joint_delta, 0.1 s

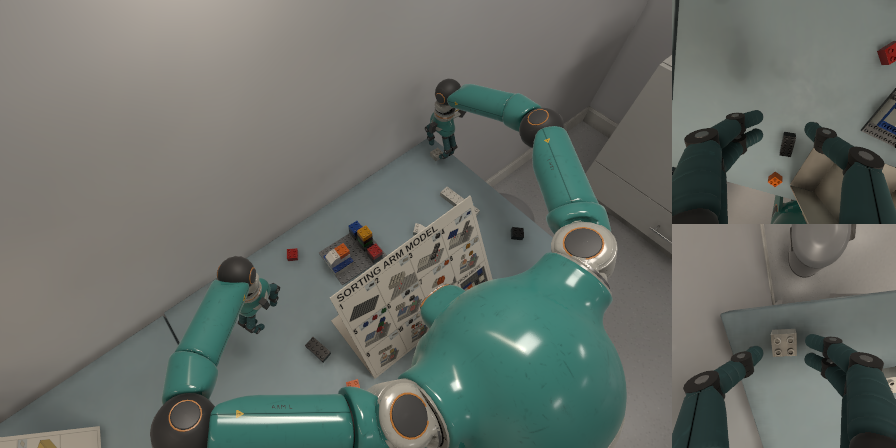R joints 92 62 -95 50 -71 71 9, 599 -432 844, 0 0 -100, -100 7 0, 46, tips 0 -32 146, 12 31 147, -12 31 146. L joints 122 86 -114 114 -75 69 -26, 433 315 953, 0 0 -100, 34 -94 0, 46, tips 0 32 146, 12 -31 147, -12 -31 147. Torso joints 456. Base. Camera 4 304 1932, 46 -24 -86, -59 -80 -9

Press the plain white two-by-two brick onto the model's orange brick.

R488490501485502495498500t500500500i500500500m500499500 L500500500500500500500499t500500500i500501500m500500500 B500500500
